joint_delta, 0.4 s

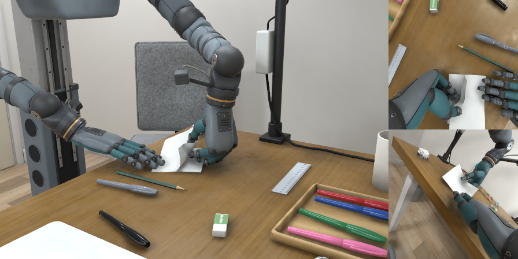R joints -42 9 -9 111 -149 22 142, 248 -94 704, 21 11 -97, 87 44 23, 30, tips 55 104 74, 27 143 97, 4 155 100, -18 145 97, -40 123 86. L joints 49 -2 -61 46 51 -85 16, 396 -9 757, -68 19 -71, -62 36 69, 15, tips 10 -11 125, 20 -40 122, 5 -42 123, -13 -47 122, -27 -49 110. Torso joints 754. Camera 869 -703 1085, -54 79 -30, 83 56 -2

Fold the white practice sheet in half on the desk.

R507503498486505494497499t501500500i501500500m500497502r500500500 L501499500498500500499499t500500500i501500500m500499500r500500500l500500500
